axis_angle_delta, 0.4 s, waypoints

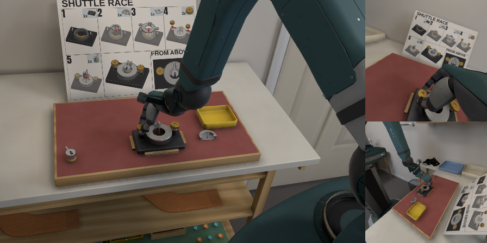R 613 38 78, 18 35 -92, 89 -45 0, 9, tips 15 28 124, 16 60 125, 7 44 72. Base. Camera -46 398 689, 63 -47 -62, -53 -84 9

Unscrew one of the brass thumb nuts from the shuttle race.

position: 0.1 0.0 0.0; rotation: -0.63 0.27 0.73 5.1; gripper: 0.0; thumb: 0.3 3.0 -1.2; index: 0.6 -2.9 -1.4; middle: 0.0 0.0 -0.4
base: 0.0 0.0 0.0
